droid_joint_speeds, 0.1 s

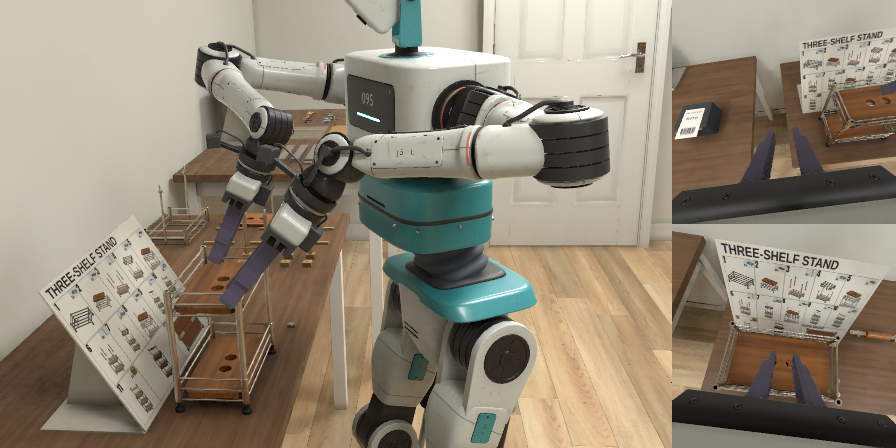R joints 102 13 -104 114 -104 91 -51, 429 -57 264, 39 -21 -90, -48 -88 0, 29. L joints 114 77 -118 132 68 -48 37, 472 233 304, 57 -30 -76, -46 -89 0, 32. Torso joints 386. Base. Camera 690 1231 729, -34 -89 -31, -93 37 -4

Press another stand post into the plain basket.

[0.11, 0.55, 0.17, 0.39, 0.31, 0.11, 0.23, 0.77, 0.00, 0.01, 0.00, 0.00, 0.01, 0.00, -0.02, 0.75, -0.001, 0.000, 0.000, 0.00]
